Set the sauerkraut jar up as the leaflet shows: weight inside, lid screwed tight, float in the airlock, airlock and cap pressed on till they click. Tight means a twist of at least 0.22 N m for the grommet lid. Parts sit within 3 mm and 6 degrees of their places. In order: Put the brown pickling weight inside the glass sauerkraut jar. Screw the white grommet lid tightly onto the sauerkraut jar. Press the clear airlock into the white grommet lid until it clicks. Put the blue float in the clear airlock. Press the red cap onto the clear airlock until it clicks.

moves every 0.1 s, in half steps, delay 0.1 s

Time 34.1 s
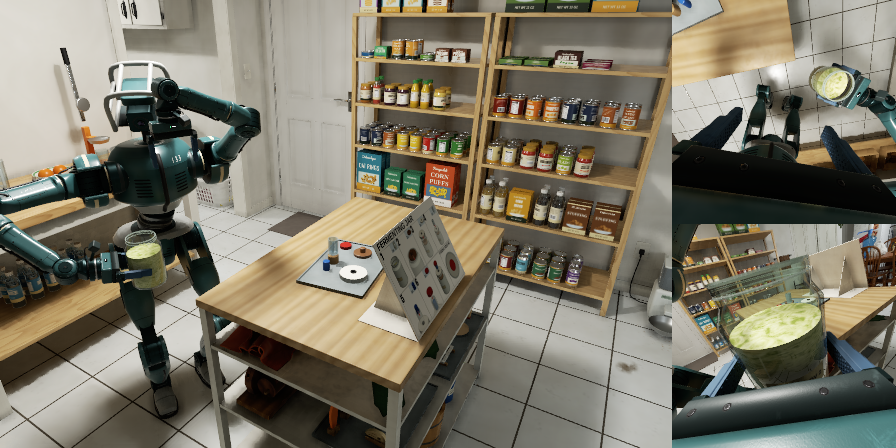C525 R361673561589514543543501410104e251626559 L383604589501600500415500447110e432584635

B493537472
B494535474
B494533475
B494532476
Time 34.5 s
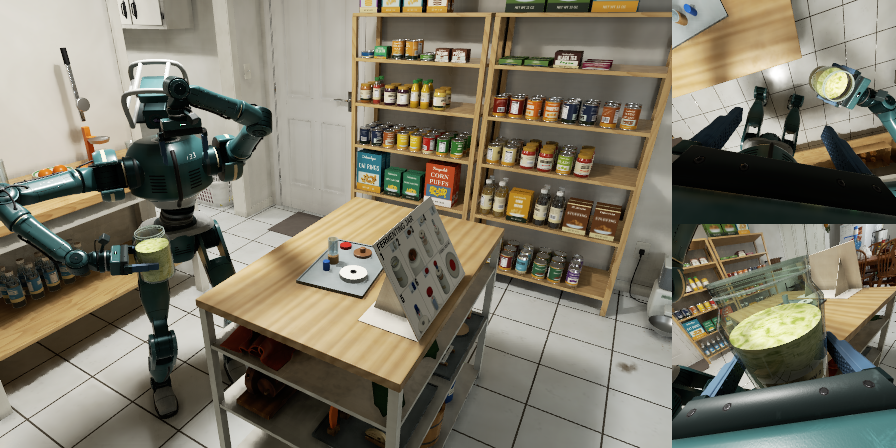C525 R364673569592514536536501407104e254626576 L388604596500600500411500453110e440584638

B494529478
B495526480
B496523483
B496521485
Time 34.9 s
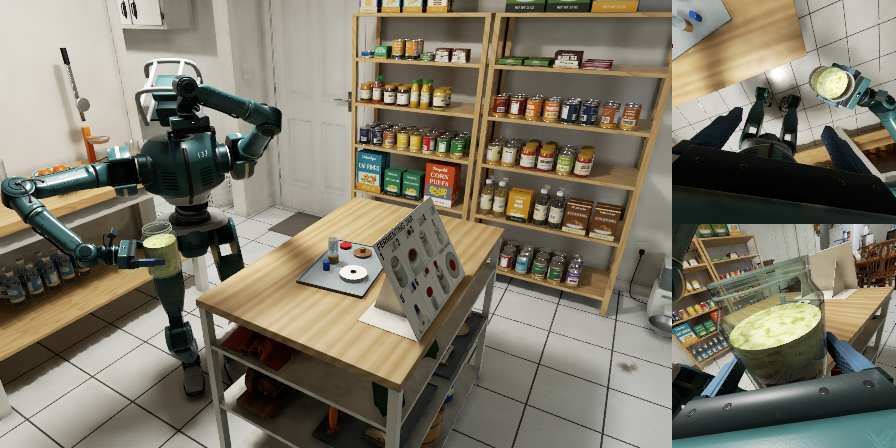C525 R367673576594514530530501405104e257626589 L393604601500600500409500459110e447584640

B496517487
B497514489
B498510492
B499507495
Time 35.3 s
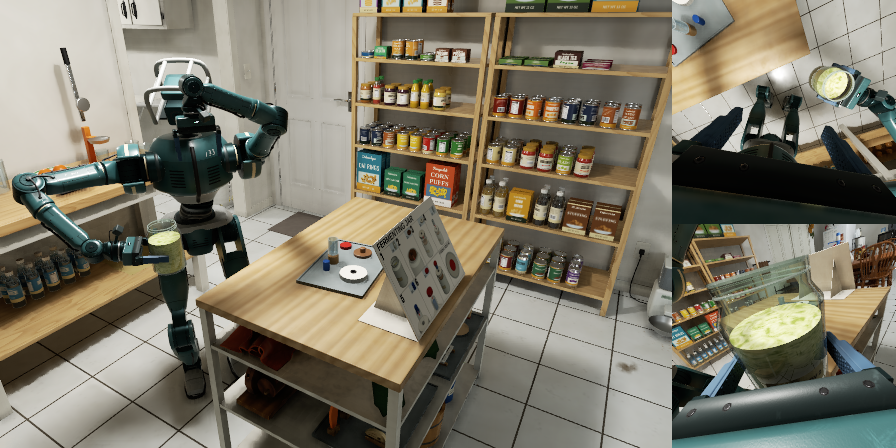C525 R369673580595514526527501404104e260626596 L395604604500600500407500462110e451584640

B499504497
hold
hold
hold
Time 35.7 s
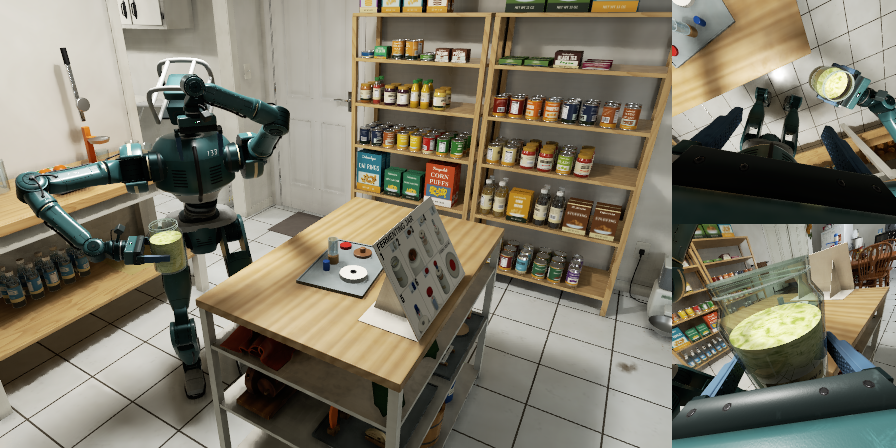C525 R369673580596514526526501403104e260626597 L396604604500600500407500463110e452584641

hold
hold
R516496503 L517510506500496500500e517496514
R533498507 L535520510500492500493e537494529
R553498512 L561534513500488500500e557490549
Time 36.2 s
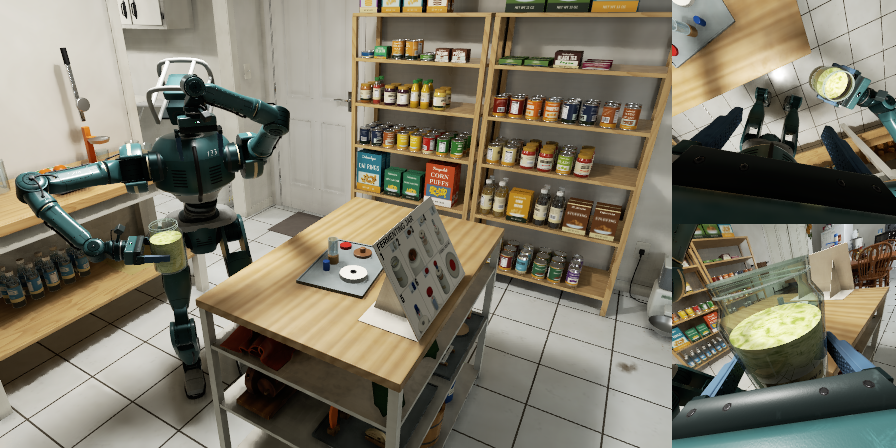C525 R371674580596513526526500403104e262626595 L398605605501600500408501461109e455583643

R561496511 L576542517500484500494e565486568
R565498512500502500500 L590550520500480500500e569490577
R565498512 L594554521500480500494e570508571
R567498513 L596556521500480500500e571528559
